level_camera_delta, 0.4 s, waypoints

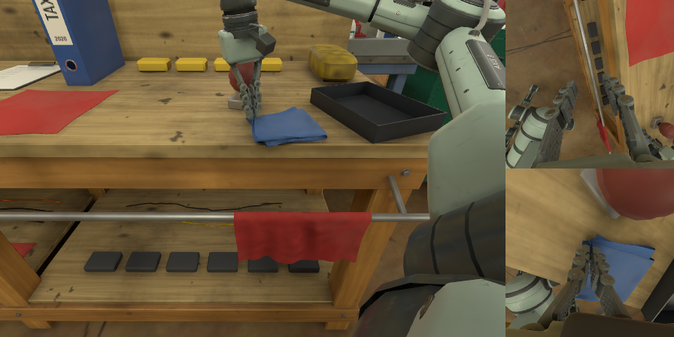R -1 216 532, 12 99 4, 94 -13 32, 2. L -484 59 253, 0 94 34, 1 -34 94, 44. Camera 1106, 0 58 82, 100 0 0

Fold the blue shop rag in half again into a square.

R513470505504504490501 L500500500
